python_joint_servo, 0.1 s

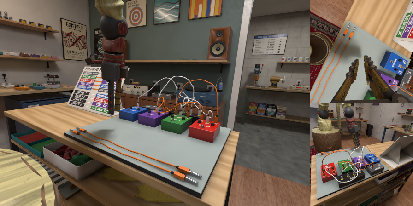R joints -23 28 -6 129 29 18 54, 504 248 110, 15 22 -96, 83 51 25, 19. Torso joints 256. Camera 120 -207 253, 81 55 -20, 57 -82 4
arm.servo_j([-0.405, 0.491, -0.105, 2.249, 0.511, 0.307, 0.938])
arm.gripper.move(0.019)
torso.move(0.256)

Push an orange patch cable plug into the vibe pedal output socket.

arm.servo_j([-0.475, 0.516, -0.118, 2.226, 0.251, 0.370, 1.442])
